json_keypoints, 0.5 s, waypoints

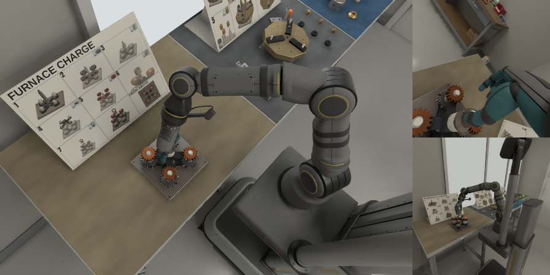R 403 243 169, 0 0 -100, -27 96 0, 32, tips 11 7 105, 13 67 105, 5 36 62. Base. Camera 192 429 912, 21 -36 -91, -73 -68 10
{"arm": {"points": [403.5, 243.1, 289.4, 410.4, 218.2, 169.3, 396.2, 268.6, 169.4], "thumb": [10.6, 6.9, 104.5], "index": [12.9, 67.3, 105.5], "middle": [5.3, 36.4, 62.0]}, "base": [0.0, 0.0, 0.000]}

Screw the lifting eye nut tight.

{"arm": {"points": [410.3, 261.0, 289.6, 414.8, 243.3, 169.5, 406.1, 279.7, 169.7], "thumb": [14.0, 15.4, 104.1], "index": [12.6, 67.8, 105.4], "middle": [5.3, 36.3, 61.9]}, "base": [0.1, -0.9, 0.000]}
